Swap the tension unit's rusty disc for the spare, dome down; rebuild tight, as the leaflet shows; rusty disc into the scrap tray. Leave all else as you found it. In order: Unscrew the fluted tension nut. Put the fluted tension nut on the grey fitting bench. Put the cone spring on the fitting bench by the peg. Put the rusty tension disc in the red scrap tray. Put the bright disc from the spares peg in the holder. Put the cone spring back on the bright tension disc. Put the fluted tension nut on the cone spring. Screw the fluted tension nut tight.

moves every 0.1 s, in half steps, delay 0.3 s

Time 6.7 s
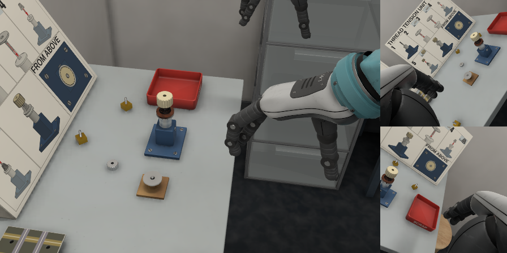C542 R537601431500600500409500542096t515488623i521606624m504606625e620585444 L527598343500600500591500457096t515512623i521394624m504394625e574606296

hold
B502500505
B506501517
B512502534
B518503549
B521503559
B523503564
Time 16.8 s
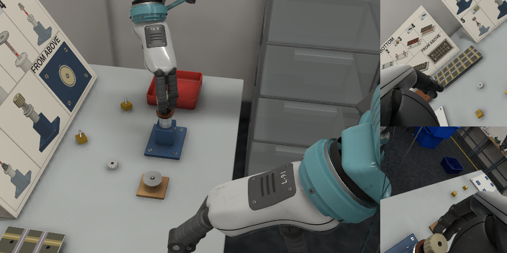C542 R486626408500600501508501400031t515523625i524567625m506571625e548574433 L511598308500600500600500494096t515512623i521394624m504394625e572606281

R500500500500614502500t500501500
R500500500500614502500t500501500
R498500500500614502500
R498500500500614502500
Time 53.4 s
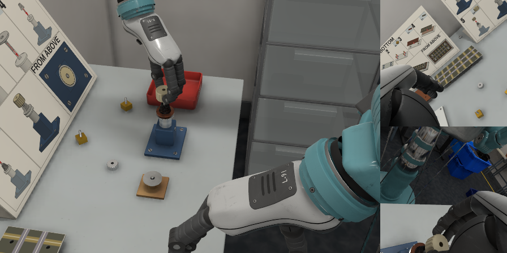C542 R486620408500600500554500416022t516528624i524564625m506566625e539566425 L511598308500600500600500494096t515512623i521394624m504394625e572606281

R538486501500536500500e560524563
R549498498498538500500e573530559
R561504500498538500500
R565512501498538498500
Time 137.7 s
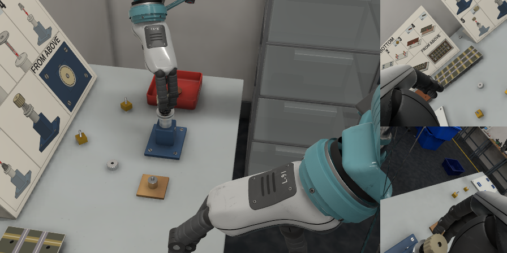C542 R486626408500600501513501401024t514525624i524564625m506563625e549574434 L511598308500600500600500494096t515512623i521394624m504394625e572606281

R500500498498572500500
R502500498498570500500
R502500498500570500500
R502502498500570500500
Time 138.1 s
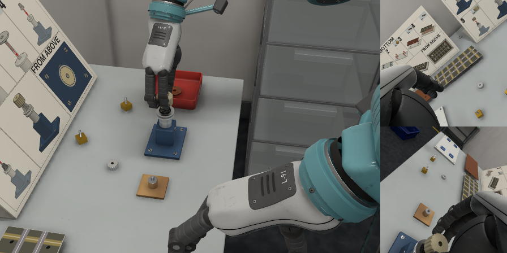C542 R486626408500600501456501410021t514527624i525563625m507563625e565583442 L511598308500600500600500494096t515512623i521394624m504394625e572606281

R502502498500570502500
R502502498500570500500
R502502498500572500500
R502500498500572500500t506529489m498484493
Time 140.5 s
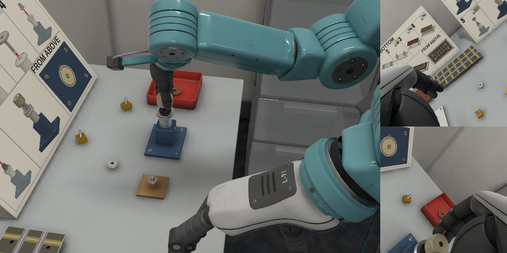C542 R486626408499600500488499599021t511527624i524563625m505563625e559596401 L511598308500600500600500494096t515512623i521394624m504394625e572606281

Rt509523493i498488496m500489495
R498498500t503508499i499496499m500496499
R498498498t500499500i500501500m500501500
R499494496t500499500i500501500m500501500
R499474496t501499500i500502500m500501500
R499448496t501498500i500502500m500501500e488492478
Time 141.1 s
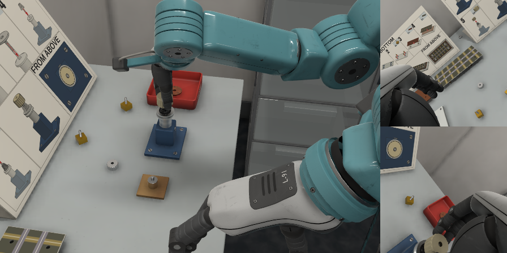C542 R486626408499600500487499599024t511526624i524564625m505564626e558596401 L511598308500600500600500494096t515512623i521394624m504394625e572606281

R505424497t501495500i500505500m500505499e491494436
R517414497500496500500t502491500i500510500m500511499e496494414
R535426496500486498500t502490500i500511500m501512500e514502431
R550444494502474498500t502493500i500508500m501508500e530512454
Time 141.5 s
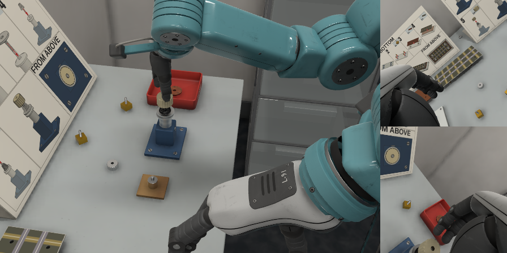C542 R486615408499600500487500599029t512524624i524568625m505567626e557595394 L511598308500600500600500494096t515512623i521394624m504394625e572606281

R558458496502472498500t502497500e536518468
R541474497500482498500e526512480
R516492499e510504491
R502500500
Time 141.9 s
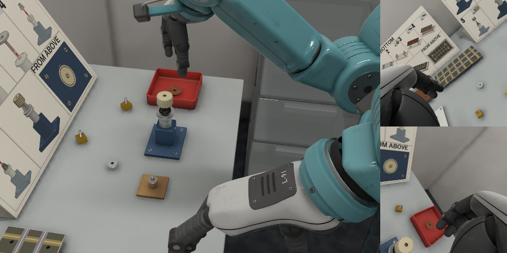C542 R496602407499600500472500596050t514514624i524578626m506579625e562597383 L511598308500600500600500494096t515512623i521394624m504394625e572606281

hold
hold
hold
hold
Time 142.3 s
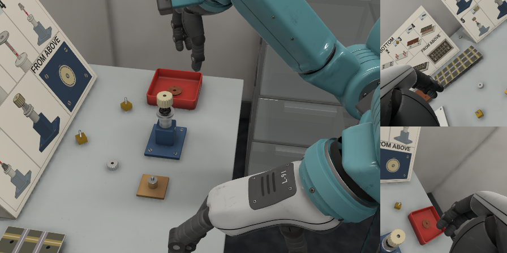C542 R498601406500600500470500595050t515514624i524579626m506579625e563598382 L511598308500600500600500494096t515512623i521394624m504394625e572606281

hold
hold
hold
hold
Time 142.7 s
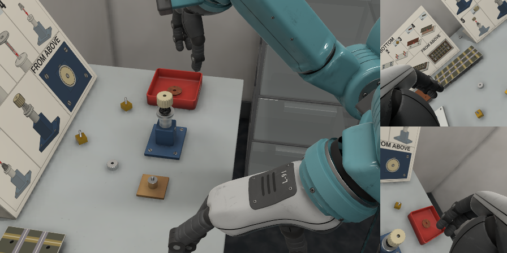C542 R498601406500600500470500595050t515514624i524579626m506579625e563598382 L511598308500600500600500494096t515512623i521394624m504394625e572606281

hold
hold
hold
hold
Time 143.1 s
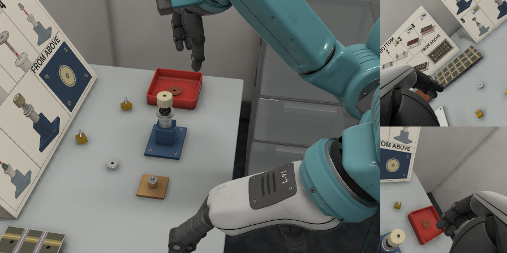C542 R498601406500600500470500595050t515514624i524579626m506579625e563597382 L511598308500600500600500494096t515512623i521394624m504394625e572606281

done
